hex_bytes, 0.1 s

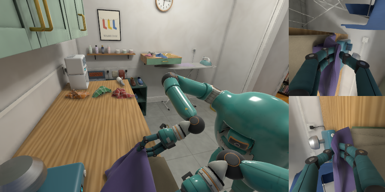R 2 429 373, -87 47 -13, 47 88 7, 3, tips 0 -11 146, 12 10 147, -12 9 148. L 49 422 159, -83 47 -31, -44 -88 -17, 4, tips 0 11 146, 12 -10 147, -12 -9 148. Base. Camera 1433, 1 44 90, 100 -3 0

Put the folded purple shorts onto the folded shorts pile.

8028877C98227F5816FFF80080080080080080080080080080E76D7C77EB7FB7FBFFF800800800800800800800800800800800800
